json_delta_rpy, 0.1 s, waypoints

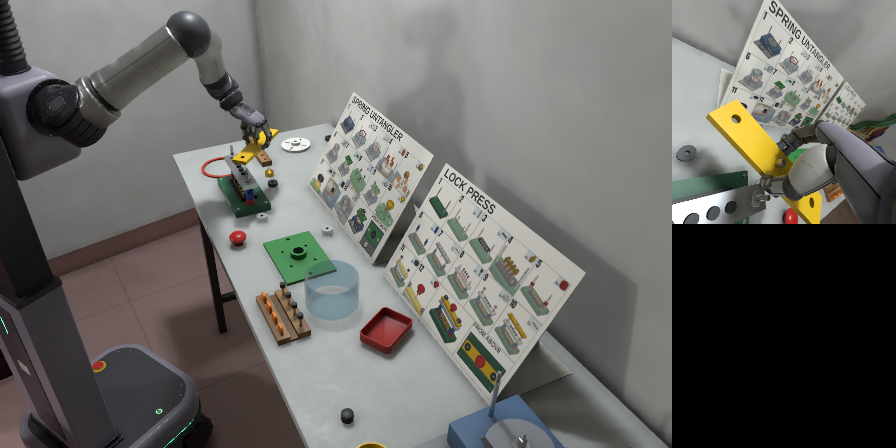R 497 -233 187, 1 1 -100, 26 -97 -1, 35, tips 13 14 104, 20 62 105, 6 62 105, -9 36 47. Base. Camera -505 -1245 887, 66 50 -57, 59 -81 -2

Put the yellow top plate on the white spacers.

{"arm": {"position": {"x": 2.7, "y": 0.7, "z": -0.6}, "rotation": {"roll": -0.1, "pitch": 0.3, "yaw": -1.0}, "grip": 0.25, "thumb": {"thumb_x": 1.1, "thumb_y": 18.0, "thumb_z": -3.8}, "index": {"index_x": -0.9, "index_y": -9.6, "index_z": -1.9}, "middle": {"middle_x": -0.4, "middle_y": -8.6, "middle_z": -2.7}, "ring": {"ring_x": 0.0, "ring_y": 0.0, "ring_z": -0.1}}}
